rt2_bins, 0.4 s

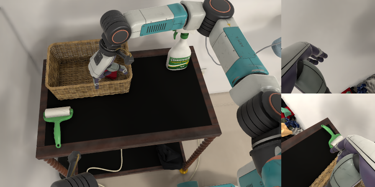R 410 -459 255, -30 -8 -95, 92 25 -31, 65, tips 15 -10 122, 16 103 119, 7 37 86, -8 31 78, -18 33 70. L 593 -84 273, 0 0 -100, -100 0 0, 93, tips 15 10 122, 21 -103 119, 4 -105 123, -13 -106 119, -28 -102 98. Camera 386 0 943, -9 -49 -87, -99 14 3

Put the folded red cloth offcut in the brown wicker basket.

1 128 128 128 128 128 128 79 128 128 128 128 128 128 128 128 128 128 128 128 128 128 128 128 128 128 128 128 128 0 128 128 128 128 128 128 128 128 128 128 128 128 128 128 128
